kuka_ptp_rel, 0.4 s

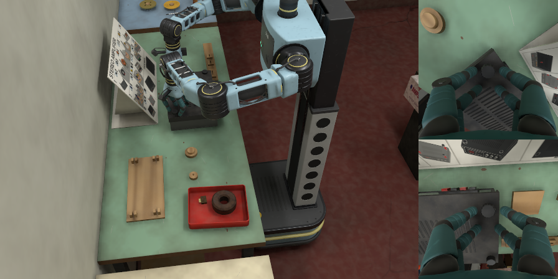R joints 57 49 -62 107 70 -97 144, 456 -206 918, 0 0 -100, -4 -100 0, 37, tips 18 -26 131, 19 28 131, -19 19 131, -19 -20 131. L joints 86 18 -97 89 86 -82 -147, 464 17 918, 0 0 -100, 78 -63 0, 36, tips 19 26 131, 19 -26 131, -19 -19 131, -19 20 131. Torso joints 720. Base. Camera 428 1248 2030, -5 -68 -73, -99 11 -4

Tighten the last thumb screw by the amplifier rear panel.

R: PTP_REL {A1 3.26, A2 1.52, A3 -3.27, A4 -2.37, A5 2.17, A6 2.12, A7 -52.68}
R: GRIP(30.5)
R: SET_thumb({thumb_x 0.0, thumb_y 1.1, thumb_z 0.1})
R: SET_index({index_x 0.0, index_y -3.6, index_z -0.4})
L: PTP_REL {A1 -0.87, A2 -1.41, A3 1.24, A4 -4.70, A5 -0.17, A6 -0.65, A7 47.57}
L: GRIP(31.9)
L: SET_index({index_x 0.0, index_y 1.5, index_z 0.0})
L: SET_middle({middle_x 0.0, middle_y -1.0, middle_z 0.2})
SET_torso({t1 0.8})
